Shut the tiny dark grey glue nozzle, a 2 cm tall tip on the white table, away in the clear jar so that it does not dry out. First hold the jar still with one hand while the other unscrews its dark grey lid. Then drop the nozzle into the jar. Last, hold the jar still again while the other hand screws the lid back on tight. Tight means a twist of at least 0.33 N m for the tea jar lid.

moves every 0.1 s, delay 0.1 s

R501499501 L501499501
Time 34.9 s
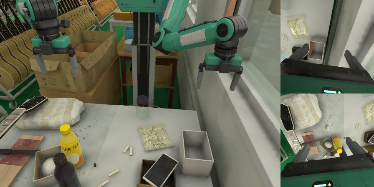C534 R431583400501600500599499489110e378536477 L573595393500600500599500488110e535576470

R504498502500501500500 L500499497498499500500
R508497504500502500500 L499499492496497500500
R514496507500503500500 L495499483492493500500e499497497
R520494510500505500500 L488499472488488501500e503500499
R518494509500504500500 L489499476489489502500e516508502
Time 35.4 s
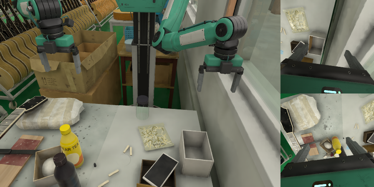C534 R435582402501600500599499485110e379537477 L572594387500600491600500496110e534576470

L497500489e533517504
Le544519504
Le548517504
R501499501 Le550513503
L502499501e550509502
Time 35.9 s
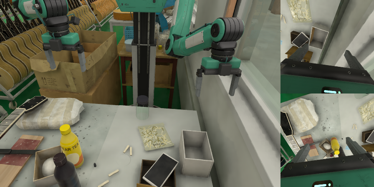C534 R439581403501600500599499483110e380537476 L569595382500599484600501503110e550583472

Le550505500
Le551501500
Le551497499
Le550493498
Le550489497
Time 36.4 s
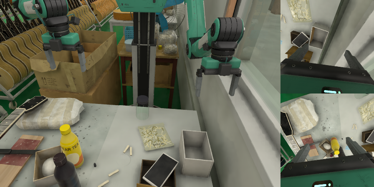C534 R439581403501600500599499483110e380537476 L569595382500599484600501503110e576586473

Le549485496
Le547482495
Le546478493
Le544474492
Le541471492
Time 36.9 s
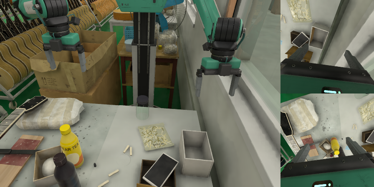C534 R439581403501600500599499483110e380537476 L569595382500599484600501503110e601578471

R501498502500500500496 L501499501
R504498502
hold
L500499501
R500499501
